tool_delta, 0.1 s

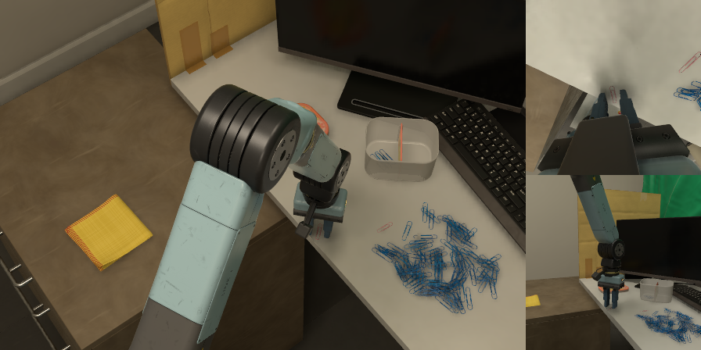R 63 1512 873, 0 100 0, 98 0 -21, 25. Camera 2281, -3 83 55, 100 3 0

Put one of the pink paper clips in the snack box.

R500500505
